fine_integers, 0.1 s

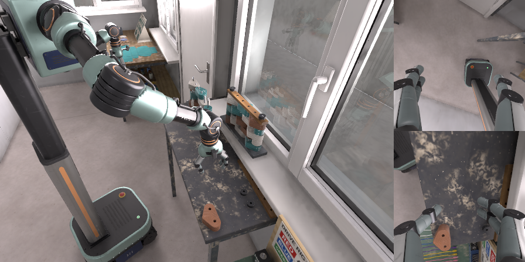R 338 -595 102, 12 0 -99, 91 -39 11, 67, tips 0 -43 145, 12 41 146, -12 42 147. L 424 326 177, 0 0 -100, 0 -100 0, 126, tips 0 75 145, 12 -74 147, -12 -74 147. Base. Camera -112 -1030 782, 51 59 -62, 76 -65 0
33800,-59526,10182,25586,16928,1490,6741,0,-4297,14536,1151,4133,14631,-1151,4175,14665,42417,32560,17683,31414,-2,0,12610,0,7514,14544,1152,-7407,14654,-1151,-7407,14654,0,0,0

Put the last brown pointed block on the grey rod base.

30416,-62952,8985,25674,16981,1456,6746,0,-4299,14536,1151,4167,14633,-1151,4247,14665,42410,32587,17677,31402,-1,-4,12610,0,7515,14544,1152,-7410,14652,-1151,-7410,14652,-2,12,-2
